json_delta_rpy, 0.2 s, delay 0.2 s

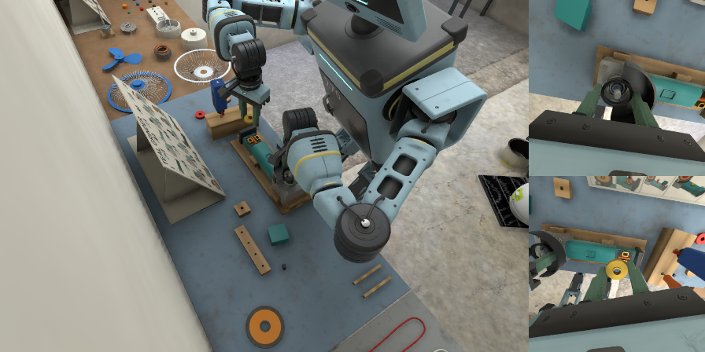R 381 -72 204, 0 0 -100, 50 -86 0, 36. L 321 113 117, -1 0 -100, 14 -99 0, 53. Base. Camera 633 588 861, -25 -54 -81, -92 39 3

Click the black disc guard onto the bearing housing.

{"right": {"grip": 0.24}, "left": {"position": {"x": 1.1, "y": 0.1, "z": -3.0}, "grip": 0.40}}
